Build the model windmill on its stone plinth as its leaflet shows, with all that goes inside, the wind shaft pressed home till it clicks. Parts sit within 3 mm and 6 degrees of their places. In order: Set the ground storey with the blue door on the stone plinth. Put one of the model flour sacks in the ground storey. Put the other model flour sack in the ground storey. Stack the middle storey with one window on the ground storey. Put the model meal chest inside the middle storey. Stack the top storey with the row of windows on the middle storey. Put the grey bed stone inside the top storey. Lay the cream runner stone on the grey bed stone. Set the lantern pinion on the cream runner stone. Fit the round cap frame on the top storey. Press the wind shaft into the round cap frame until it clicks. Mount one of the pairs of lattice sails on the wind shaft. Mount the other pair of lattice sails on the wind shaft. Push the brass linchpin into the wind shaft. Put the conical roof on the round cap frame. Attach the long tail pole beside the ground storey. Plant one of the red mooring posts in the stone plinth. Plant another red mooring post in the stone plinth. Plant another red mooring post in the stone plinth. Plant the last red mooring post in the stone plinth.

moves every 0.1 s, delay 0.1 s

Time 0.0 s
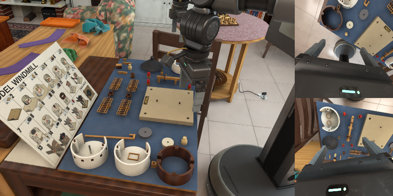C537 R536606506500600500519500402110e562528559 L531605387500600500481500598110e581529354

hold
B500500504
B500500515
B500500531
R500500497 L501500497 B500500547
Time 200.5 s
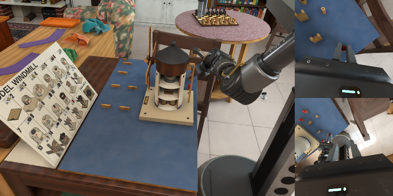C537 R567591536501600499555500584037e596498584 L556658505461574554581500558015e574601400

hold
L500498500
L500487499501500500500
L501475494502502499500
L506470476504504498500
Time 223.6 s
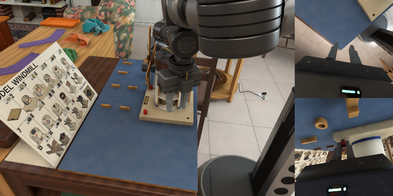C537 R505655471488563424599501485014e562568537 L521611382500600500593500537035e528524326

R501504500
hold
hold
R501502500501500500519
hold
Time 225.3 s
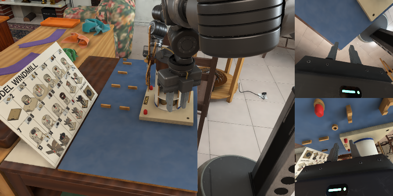C537 R507645490490580441599501484033e562553551 L522611382500600499593500537035e528524326

R486504536518500497500e482483483
R488511527513500498500
R493513516508500498500
R497510507504500499500
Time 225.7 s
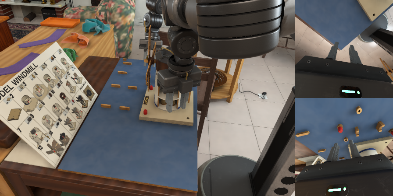C537 R503645505494593463599500484033e556545548 L521611382500600500593500537035e528523326

R499506502
R500503500
hold
hold
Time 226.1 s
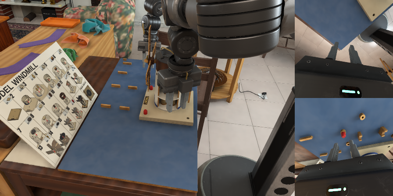C537 R502648507495594466599500484033e555546544 L521611382500600500593500537035e528524326

R502507500
R503515500
R503522500
R500522501
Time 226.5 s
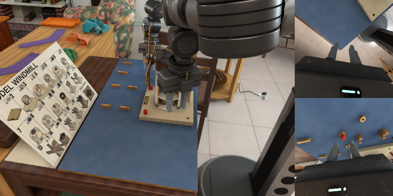C537 R503653507495594466599500484033e555550543 L521611382500600499593500537035e528524326

R500519500
R500512500
R500505500
hold
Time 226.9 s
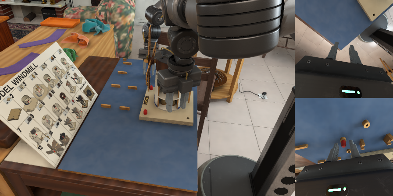C537 R503659507495594466599500484033e555554539 L521611382500600500593500537035e528524326

hold
hold
R500500500500500500466
hold
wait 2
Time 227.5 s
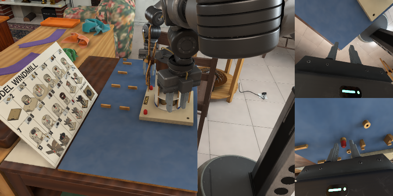C537 R503659507495594466599500484024e555554539 L521611382500600500593500537035e528524326

hold
hold
R500493500
R501481499
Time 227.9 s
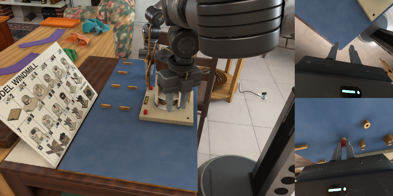C537 R503658507495594466599500484014e555553540 L521611382500600500593500537035e528524326

R509470492
R525464480e506474530
R537464469
R544467462
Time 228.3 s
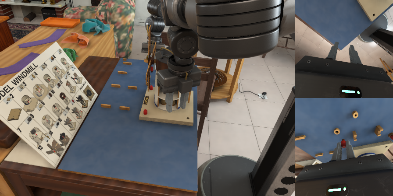C537 R510645500494594467599500484014e558544550 L521611382500600500593500537035e528524326

R547475459
R549484457
R550496457e500507497
R549508457e497515488
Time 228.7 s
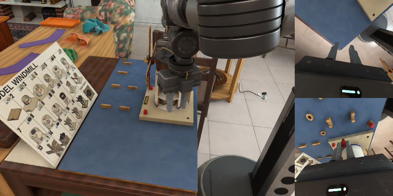C537 R529638483494594467599500484014e560544554 L521611382500600500593500537035e528524326

R546516460
R541520464
R533521472500499500500
R523522480
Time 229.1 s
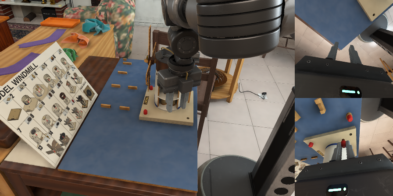C537 R544644469495594466599500484014e559551549 L521611382500600500593500537035e528524326

R514519488
R506514495
R501508499
hold
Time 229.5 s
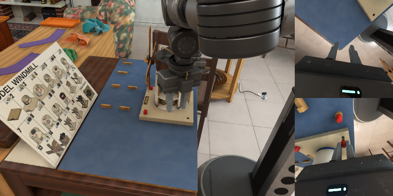C537 R549652465495594467599500485014e560559544 L521611382500600500593500537035e528524326

hold
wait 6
R500501500
R500502500
R501504500
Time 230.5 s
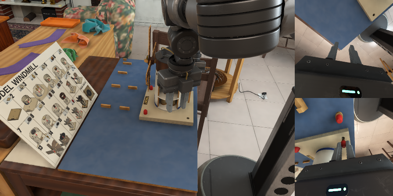C537 R549652465495594467599500485014e561559544 L521611382500600500593500537035e528524326

R501505500
R500506500
R500505500
R500505500
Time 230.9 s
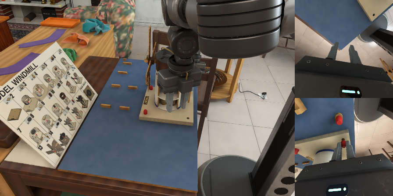C537 R549654465495594466599500485014e561560544 L521611382500600500593500537035e528524326

R500506501
R500506501
R500506501
R501505501
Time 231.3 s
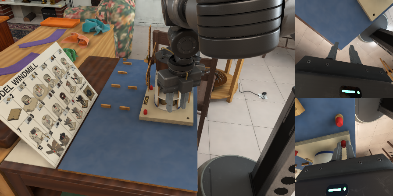C537 R549656465495594466599500485014e562562543 L521611382500600500593500537035e528524326

Re498499498
R500500500500500500500e500500500
hold
hold
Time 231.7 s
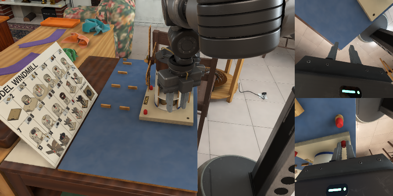C537 R549657465495594466599500485014e562562543 L521611382500600500593500537035e528524326

hold
hold
hold
R501500501500500500519
hold
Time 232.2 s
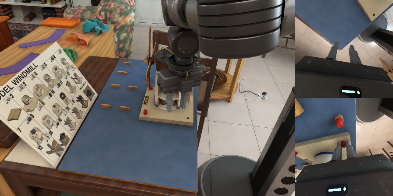C537 R549657465495594466599500485014e562562543 L521611382500600500593500537035e528524326

hold
hold
R500498500
R500489503501499501500
R500479508503496502500
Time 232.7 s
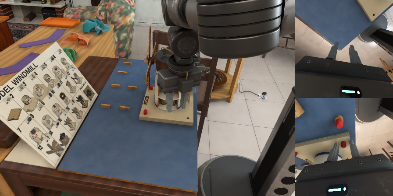C537 R549657465495594466599500485033e562562544 L521611382500600500593500537035e528524326

R500476512509487507500
R500478513515477512500
R501483513520470514500
R501485515523468514500e472474461
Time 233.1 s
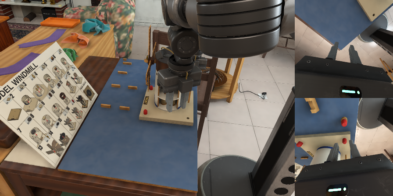C537 R549648469491597475600510502033e558554543 L521611382500600499593500537035e528524326

R503490517525467511500e473478454
R504495519525468509500e477483450
R505501519524470506500e484493449
R504504518522474504500
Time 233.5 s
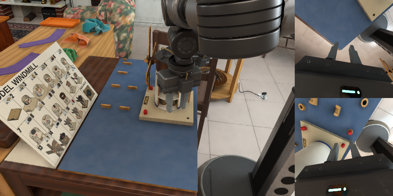C537 R551644477480598504583515554033e546545523 L521611382500600500593500537035e528524326

R503508513519479502500
R501509509515484501500
R501509505509490501500
R500507503505495500500
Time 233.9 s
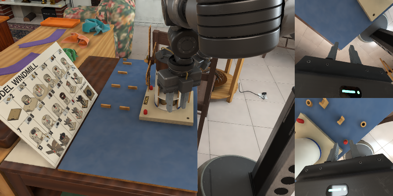C537 R552647482474594520565501576033e544548511 L521611382500600500593500537035e528524326

hold
R500502501
hold
hold
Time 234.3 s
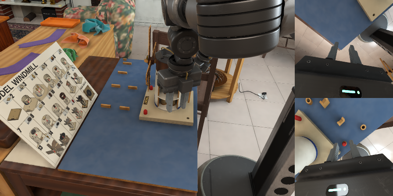C537 R552648482474594522563499578033e544549510 L521611382500600499593500537035e528524326

hold
R501507499
R501514498
R501521498
R500522499500500501500
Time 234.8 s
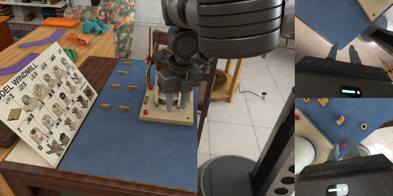C537 R552651482474594522563499578033e545551509 L521611382500600500593500537035e528524326

R500519499
R500512500
hold
hold
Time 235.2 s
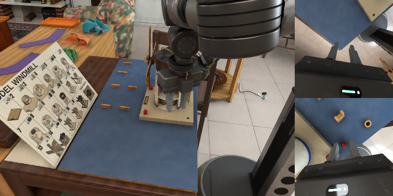C537 R552659481473594522563500577033e548557509 L521611382500600500593500537035e528524326

hold
R500500500500500500466
hold
hold
hold
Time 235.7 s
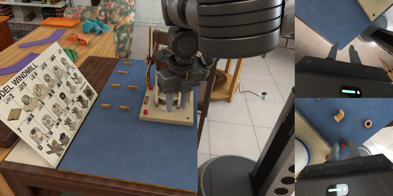C537 R552659481473594522563500578022e548557509 L521611382500600500593500537035e528524326

hold
hold
R501493500
R501480500500499500500
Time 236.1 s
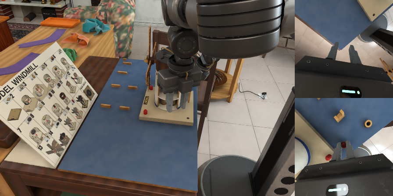C537 R552658481473594522563500577014e547556509 L521611382500600500593500537035e528524326

R506469490500495499500e489475486
R516465473499488498500e487468463
R527472457499482498500e493478444
R533484447500478498500e502495439
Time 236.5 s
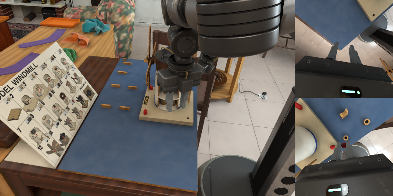C537 R557646472472595517551500586014e543546497 L521611382500600499593500537035e528524326

R533496441500476498500e510508440
R528501438499474498500e514509445
R517503437499473499500e513509457
R502503436499472500500e511507471
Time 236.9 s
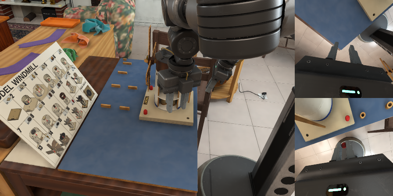C537 R567645451470595508523499597014e546548480 L521611382500600500593500537035e528524326

R485503438499473501500e506505486
R470503441498473502500e503511504
R459504450498476502500e502520520
R453507463498479503500e503525527
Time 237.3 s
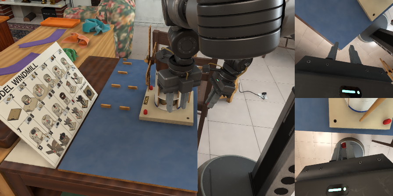C537 R560646426469595496486500599014e549551472 L521611382500600500593500537035e528524326

R456509481498484503500e502522528
R463510498499488503500e499515529
R474509508499493502500
R484506510
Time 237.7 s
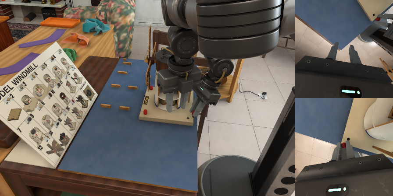C537 R544650420468594488465500594014e550559481 L521611382500600499593500537035e528524326

R492504507
R497502504500500500500
hold
hold
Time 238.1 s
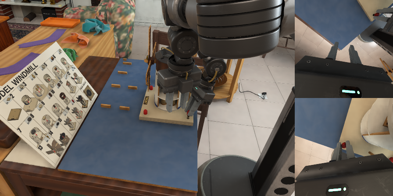C537 R541651422468594487464500593014e549560486 L521611382500600500593500537035e528524326

hold
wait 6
R500502500
R500503499
R500504499
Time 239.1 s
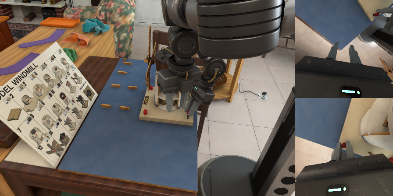C537 R541652422468594488464500593014e549560486 L521611382500600500593500537035e528524326

R500504500
R500505500
R500505501
R501505500
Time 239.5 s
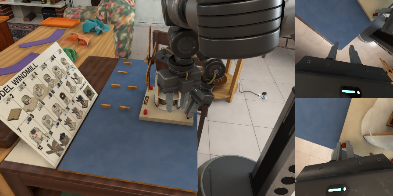C537 R541654422468594487464500593014e550561486 L521611382500600500593500537035e528524326

R500505500
R500505500
R500505500
R500505500
